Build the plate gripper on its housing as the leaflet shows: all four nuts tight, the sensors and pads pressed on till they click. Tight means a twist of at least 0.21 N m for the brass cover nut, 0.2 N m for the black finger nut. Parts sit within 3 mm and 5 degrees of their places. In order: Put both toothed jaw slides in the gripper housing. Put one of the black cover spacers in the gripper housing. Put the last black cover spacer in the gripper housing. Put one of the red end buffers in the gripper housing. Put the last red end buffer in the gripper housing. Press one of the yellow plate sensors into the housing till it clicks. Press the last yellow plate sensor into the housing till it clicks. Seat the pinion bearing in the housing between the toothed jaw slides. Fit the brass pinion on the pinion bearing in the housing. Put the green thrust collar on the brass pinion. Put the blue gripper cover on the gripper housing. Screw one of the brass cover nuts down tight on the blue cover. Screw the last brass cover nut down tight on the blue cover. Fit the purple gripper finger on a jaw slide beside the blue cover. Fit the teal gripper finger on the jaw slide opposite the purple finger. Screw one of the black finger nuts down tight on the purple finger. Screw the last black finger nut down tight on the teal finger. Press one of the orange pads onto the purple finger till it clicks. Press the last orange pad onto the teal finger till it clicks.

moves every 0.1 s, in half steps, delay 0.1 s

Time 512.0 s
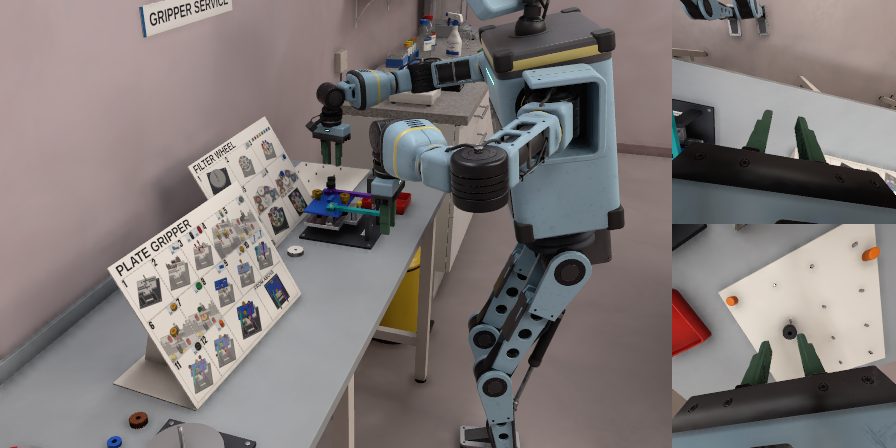C526 R494690739500600500414500552036e568627762 L526668581500600500466500406033e559609511

R501528507
R499512498
R499504498
hold
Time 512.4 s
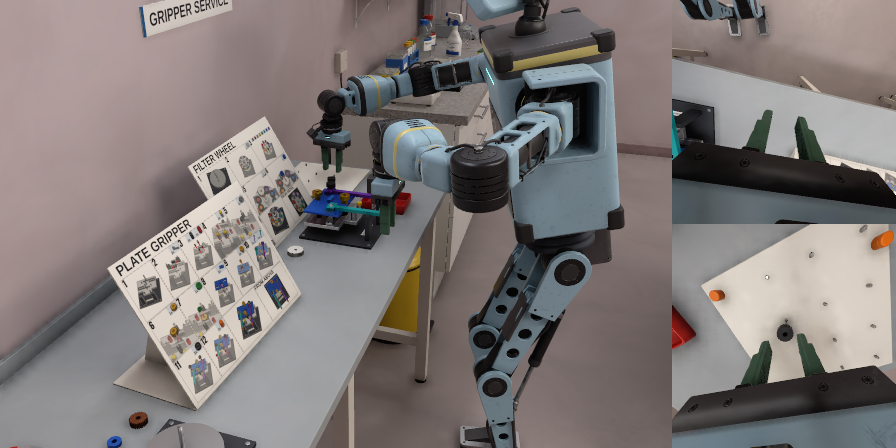C526 R494695741499600500414499551036e568629761 L526668581500600500466500406033e559609510

hold
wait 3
R497512500
R494524499499498498500
R497534500
